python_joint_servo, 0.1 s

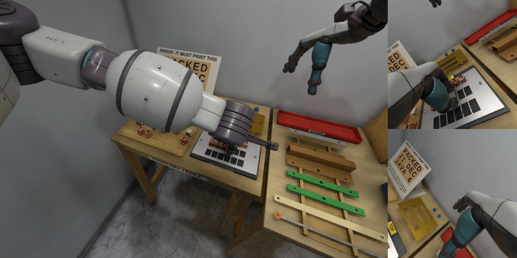R joints 88 64 -27 119 -115 95 -142, 685 -369 257, 0 0 -100, 100 0 0, 119, tips 21 -14 152, 30 130 154, 6 130 154. L joints 133 17 -109 124 49 -72 97, 576 -159 43, 1 0 -100, -93 38 -1, 4, tips 22 -42 153, 24 -76 154, 9 -55 79. Torso joints 338. Base. Head -3 46. Camera 243 -4 489, 70 -3 -72, -5 -100 0
right.servo_j([1.534, 1.121, -0.479, 2.076, -2.012, 1.658, -2.481])
right.gripper.move(0.119)
right.move_thumb(0.021, -0.014, 0.152)
right.move_index(0.030, 0.130, 0.154)
right.move_middle(0.006, 0.130, 0.154)
left.servo_j([2.318, 0.290, -1.908, 2.157, 0.849, -1.252, 1.685])
left.gripper.move(0.004)
left.move_thumb(0.022, -0.042, 0.153)
left.move_index(0.024, -0.076, 0.154)
left.move_middle(0.009, -0.055, 0.079)
torso.move(0.338)
base.move(0.000, 0.000, 0.000)
head.move(-0.050, 0.800)

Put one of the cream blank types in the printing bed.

right.servo_j([1.535, 1.120, -0.479, 2.076, -2.012, 1.659, -2.481])
right.move_thumb(0.021, -0.013, 0.152)
right.move_middle(0.006, 0.130, 0.155)
left.servo_j([2.318, 0.293, -1.910, 2.159, 0.848, -1.253, 1.684])
left.gripper.move(0.000)
left.move_thumb(0.025, -0.054, 0.149)
left.move_index(0.026, -0.061, 0.150)
